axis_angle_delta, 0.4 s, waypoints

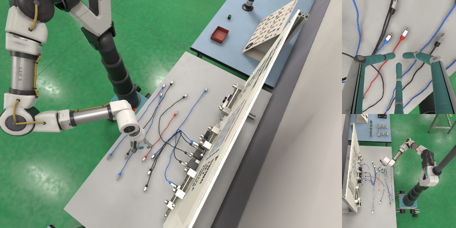R 475 -286 67, 17 0 -98, -98 -12 -17, 21, tips 0 -17 200, 15 8 199, -15 8 199. Base. Camera 709 -396 1038, -22 33 -92, 81 59 2

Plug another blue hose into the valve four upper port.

position: 7.2 7.0 8.6; rotation: -0.23 -0.55 -0.81 26.4; gripper: 2.2; thumb: 0.0 0.0 0.0; index: 0.0 0.0 0.0; middle: 0.0 0.0 0.0
base: 0.0 0.0 0.0
